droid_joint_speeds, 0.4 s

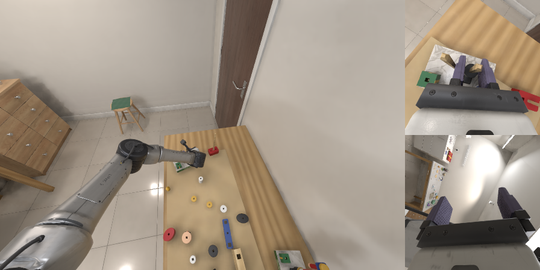R joints 139 6 9 103 143 -54 102, -157 -241 988, -85 49 -20, -41 -35 84, 94. L joints 64 28 -108 70 -151 82 129, 603 318 86, 38 67 -63, 87 -50 0, 28. Torso joints 489. Base. Head 25 51. Camera 229 32 832, 57 27 -78, 43 -90 0

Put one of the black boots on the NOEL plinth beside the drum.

[0.00, 0.00, 0.00, 0.00, 0.00, 0.00, 0.00, 0.00, -0.03, -0.02, 0.00, -0.05, -0.01, -0.03, 0.01, 0.54, 0.000, 0.000, 0.000, 0.000, 0.00, 0.00]
